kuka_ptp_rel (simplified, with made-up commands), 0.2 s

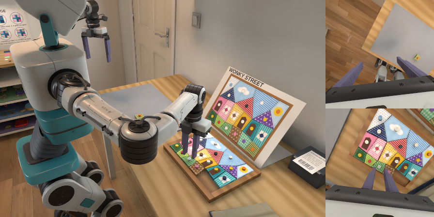R joints 74 84 -77 110 -93 88 9, 380 -434 848, 0 0 -100, 29 -96 0, 30. L joints 117 65 -84 121 -64 110 -89, 332 280 1045, 0 0 -100, 50 -87 0, 128. Torso joints 303. Base. Camera -94 -908 1451, 50 69 -52, 81 -59 0

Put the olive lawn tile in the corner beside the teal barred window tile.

R: PTP_REL {A1 2.07, A2 -4.04, A3 -2.69, A4 4.46, A5 -1.01, A6 0.08, A7 8.49}
L: PTP_REL {A1 -0.36, A2 0.21, A3 -0.20, A4 0.38, A5 -0.39, A6 -0.41, A7 -0.03}
SET_torso({t1 3.5})
